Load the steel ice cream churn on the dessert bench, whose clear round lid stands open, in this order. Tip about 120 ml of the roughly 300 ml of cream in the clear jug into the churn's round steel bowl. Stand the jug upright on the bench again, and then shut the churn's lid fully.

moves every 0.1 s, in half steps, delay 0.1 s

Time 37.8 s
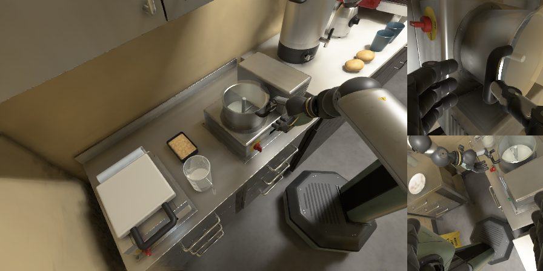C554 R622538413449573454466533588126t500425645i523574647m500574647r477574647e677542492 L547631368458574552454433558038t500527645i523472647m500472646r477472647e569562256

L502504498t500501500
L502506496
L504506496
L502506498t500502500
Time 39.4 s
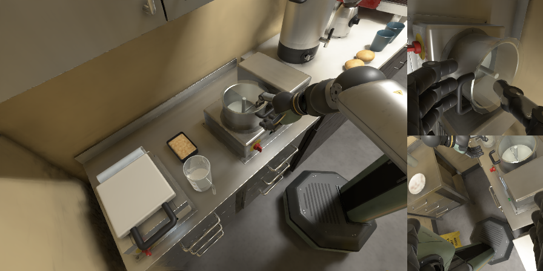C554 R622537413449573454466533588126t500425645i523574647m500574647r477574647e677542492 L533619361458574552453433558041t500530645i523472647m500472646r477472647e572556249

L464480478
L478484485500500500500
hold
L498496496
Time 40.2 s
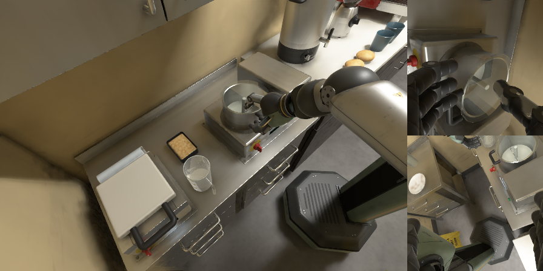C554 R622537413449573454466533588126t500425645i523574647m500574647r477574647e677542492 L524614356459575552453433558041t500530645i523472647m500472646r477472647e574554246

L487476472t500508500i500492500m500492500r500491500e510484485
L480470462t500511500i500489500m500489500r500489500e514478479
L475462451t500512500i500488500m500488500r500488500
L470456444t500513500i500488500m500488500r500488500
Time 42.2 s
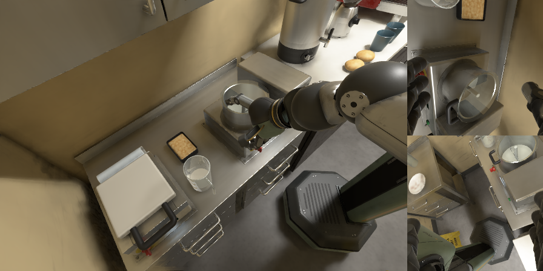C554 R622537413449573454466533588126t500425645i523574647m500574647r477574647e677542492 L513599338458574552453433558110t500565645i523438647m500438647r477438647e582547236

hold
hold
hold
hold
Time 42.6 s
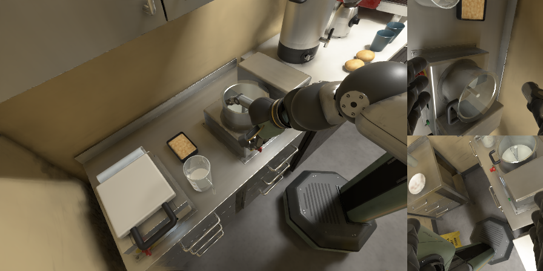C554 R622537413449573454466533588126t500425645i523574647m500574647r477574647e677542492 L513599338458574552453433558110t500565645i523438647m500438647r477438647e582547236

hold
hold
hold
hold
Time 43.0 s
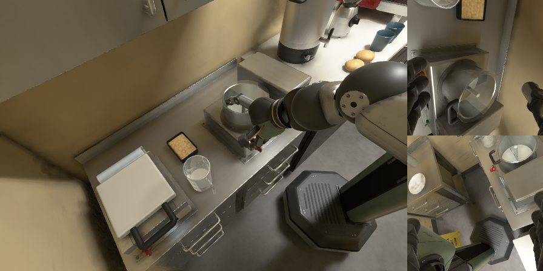C554 R622537413449573454466533588126t500425645i523574647m500574647r477574647e677542492 L513599338458574552453433558110t500565645i523438647m500438647r477438647e582547236

done
